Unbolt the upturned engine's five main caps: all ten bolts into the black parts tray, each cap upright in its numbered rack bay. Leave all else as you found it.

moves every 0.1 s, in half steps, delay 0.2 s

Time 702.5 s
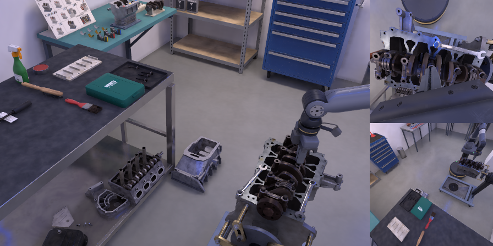C536 R600708478500600500479500402004e679619468

R502500500500610500500
R502500502502612500500
R502500502502608502500
R502498500500610502500
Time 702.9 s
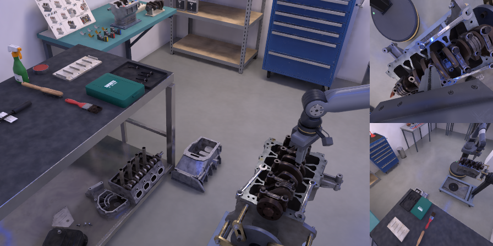C536 R600708477501600500414501448004e678620468

R502498500500610502500
R502498500500610500500
R502498500500610500500
R502498500502608500500
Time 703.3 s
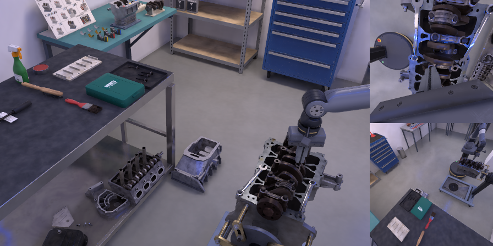C536 R600708478501600500407500538004e679619468

R504500501502608500500
R502500500500608502500
R502498500500602502500
R502502500500564500500
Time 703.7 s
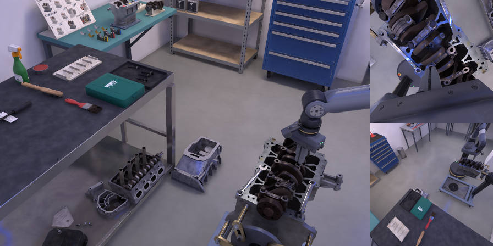C536 R600708477501600501455500589004e678619468

R502508500
R502514500
R504514501
R504514501500500500500
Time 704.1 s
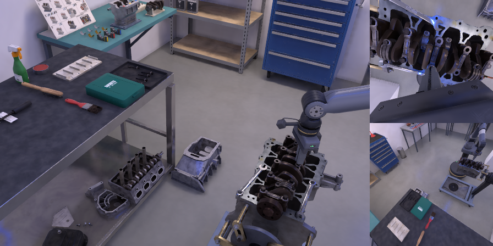C536 R600709477501600500492500600004e678620468

hold
hold
R504514501500484498500
R504514501500464498500
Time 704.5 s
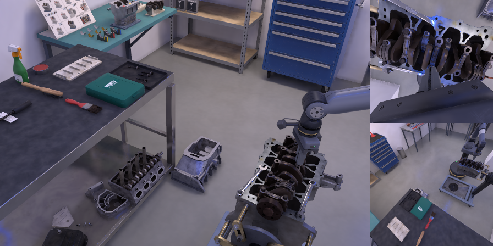C536 R600709477500600500492500600004e678620468

R504514501500432498500
R504514501500404498500
R504514501500392498500
R502514500500388498500
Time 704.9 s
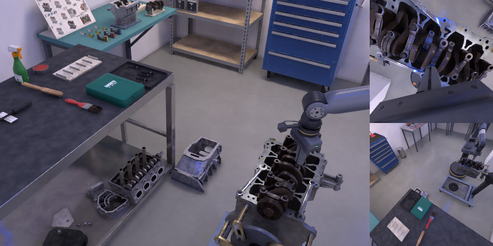C536 R600709477500600501457499590004e678620468

R502514502500388498500
R502514502498388498500
R502514502498388498500
R502514500500388498500
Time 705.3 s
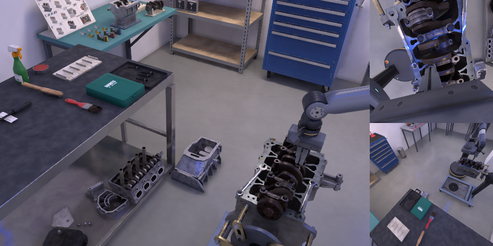C536 R600709477500600501405500531004e678620468

R502514500500390498500
R502514500500388498500
R502514500500388498500
R502516500498388498500
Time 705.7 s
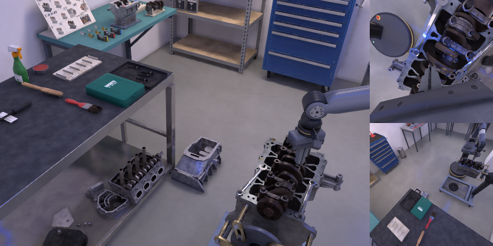C536 R600709478500600501418501443004e678620468

R502516498498388498500
R502516498500390498500
R502516498500388498500
R502516498500388498500
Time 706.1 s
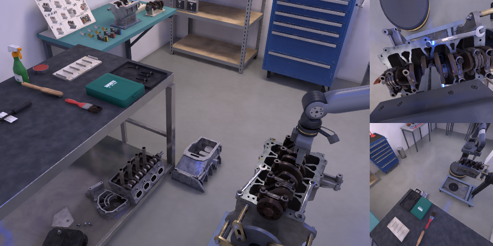C536 R600709478500600500476500403004e678620468

R502516498498388498500
R502516498498388498500
R502516498500388498500
R502516498500388498500
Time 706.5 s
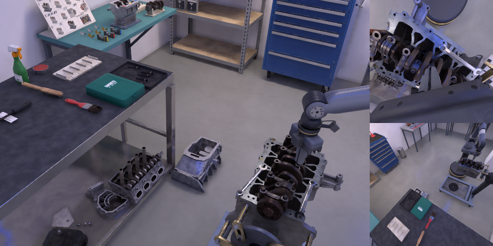C536 R600709478500600500563500422003e678620468

R502516498498388498500
R502516498498390498500
R502516498500386498500
R504516499500386498500
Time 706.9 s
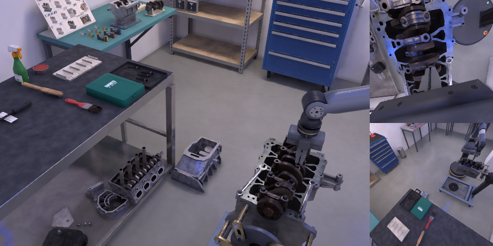C536 R600709478500600500600500492003e678620468

R504516499498388498500
R504516501498390498500
R504516501498390498500
R504516501500396498500
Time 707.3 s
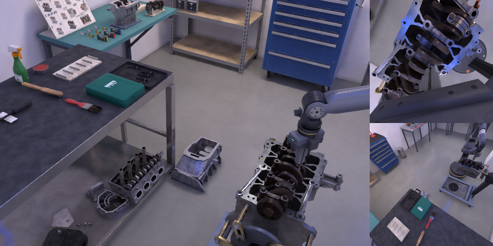C536 R600709478500600501580500560003e678620468

R504516501500434498500
R504516501500474498500
hold
hold
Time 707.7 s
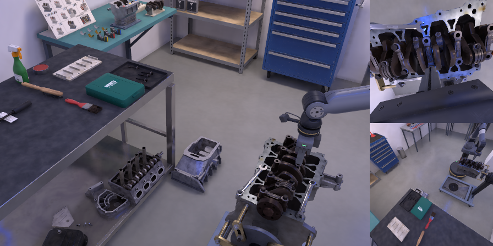C536 R600709478500600501532499595003e678620468

R504504503
R504492503500502498500
R504490503500514500500
R502492500500534502500
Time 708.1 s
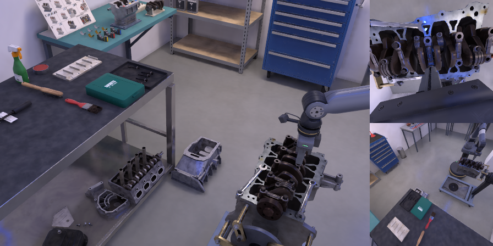C536 R600709478501600501532499595004e678620468

R502498500500566500500
R502498500500592500500
R504498501500606500500
R504498499500610500500
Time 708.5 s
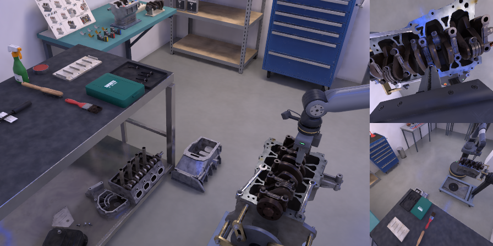C536 R600708478501600501563499577004e679619468

R502500500502612500500
R502500500502610500500
R502500500500608502500
R502498500500610502500
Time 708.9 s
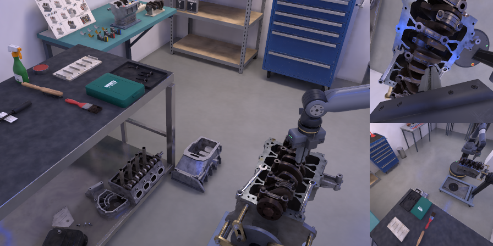C536 R600708478501600501600499506004e679619468

R502498500500612500500
R502498500500610500500
R502500500500610500500
R502498502500610500500
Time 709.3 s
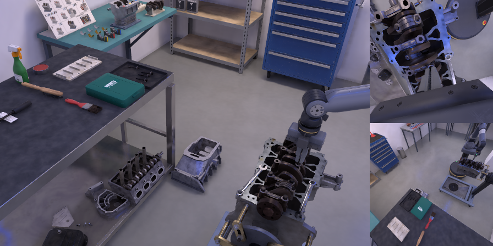C536 R600708477501600500573500432004e679619468

R502498502502610500500
R504498501502608500500
R504500499500610502500
R502500500500610502500
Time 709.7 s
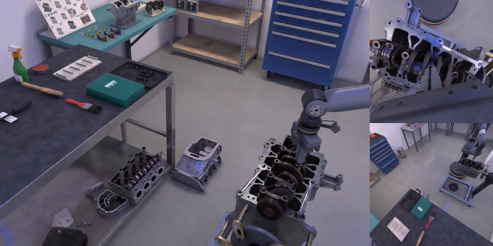C536 R600708478501600501500501400004e679619468

R502498502500610500500
R502498502500610500500
R502500500500610500500
R502500500502612502500
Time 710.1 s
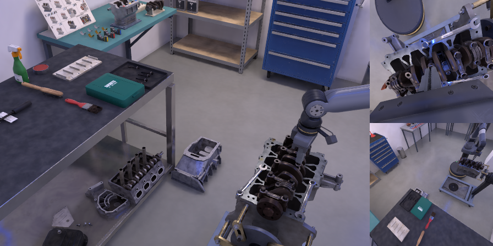C536 R600708478501600500420501439004e678619468

R502500500502610502500
R504498501500610500500
R502498500500610500500
R502498500500608502500
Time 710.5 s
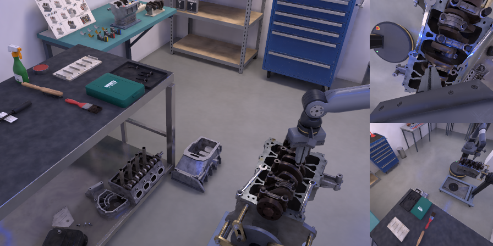C536 R600708477501600501400500508004e678619468

R502498500500608502500
R504498503500610500500
R502498502502610500500
R502500500502604500500
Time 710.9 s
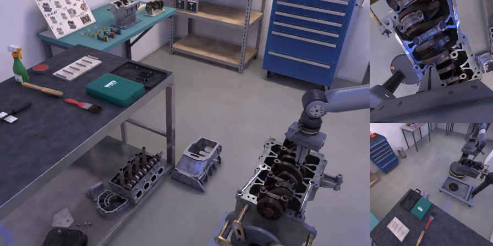C536 R600708478501600500445500584004e679619468

R502504498500564500500
R502508500500524500500
R502512502
R504514503
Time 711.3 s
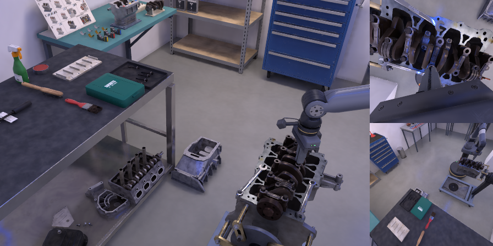C536 R600708477501600500491500600004e678620468

R504516503
hold
hold
R504516501500484498500
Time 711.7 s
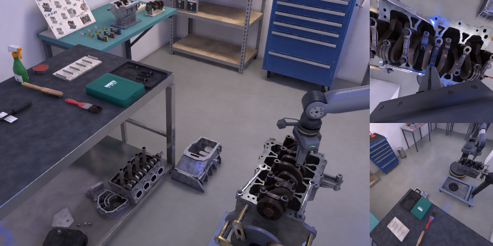C536 R600709478500600500492500600004e678620468

R504514501500462498500
R504514501500432498500
R504514503500406498500
R502514502500392498500
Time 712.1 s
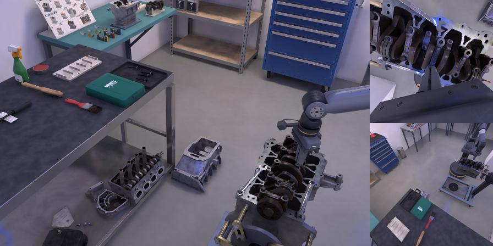C536 R600709477500600501466499594004e678620468

R502516502500388498500
R502514502500388498500
R502514502500388498500
R502514502498386498500
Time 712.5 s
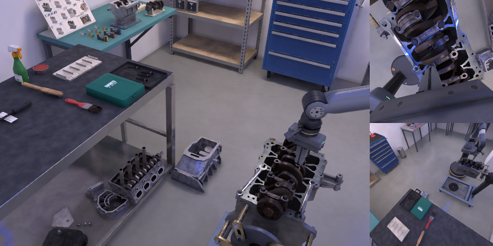C536 R600709477500600501413500550004e678620468

R502516500498388498500
R502516500500390500500
R502516500500388500500
R502514500500388498500
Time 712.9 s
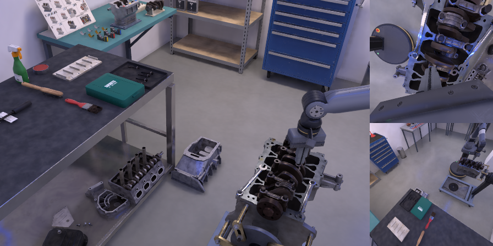C536 R600709477500600500405500470004e678619468

R502514500500388498500
R502516500500386498500
R502516500500388498500
R502516500500388498500
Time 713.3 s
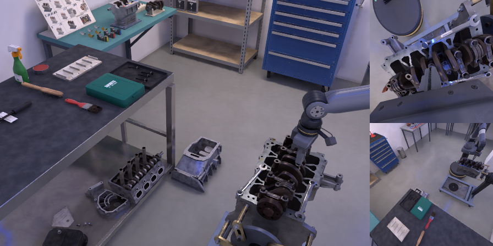C536 R600709478500600501457500410004e679619468

R504516501498388498500
R502516500500390498500
R502516500500388498500
R502516500500388498500
